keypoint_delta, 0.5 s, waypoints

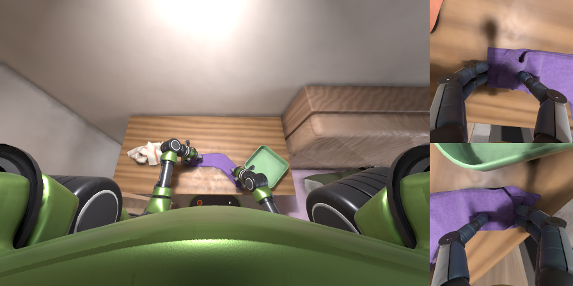R 135 896 168, 0 100 0, 63 0 -78, 47, tips 0 -32 145, 12 32 146, -12 31 146. L -139 898 282, 1 100 0, 100 0 8, 51, tips 0 38 145, 12 -30 146, -12 -31 146. Base. Head 0 66. Camera 1696, 0 91 41, 100 0 0

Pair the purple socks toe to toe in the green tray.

R502501499517500476480500522t500515498i500485498m500486498 L498501500478500498522499501t500484498i500511498m500511499 E500500
